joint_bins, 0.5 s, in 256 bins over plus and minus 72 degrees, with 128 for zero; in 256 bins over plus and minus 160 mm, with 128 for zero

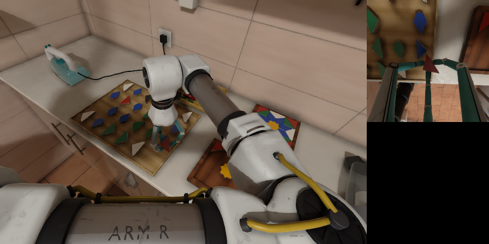R joints 79 61 -86 116 -98 87 -7, 409 -215 71, 0 0 -100, -46 -89 0, 26, tips 0 -17 199, 18 11 200, -16 10 200. Torso joints 441. Base. Camera 144 -430 598, 56 31 -76, 54 -84 5

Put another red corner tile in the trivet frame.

123 154 130 123 130 121 85 16 128 128 128 128 128 128 128 128 128 128 128 128 128
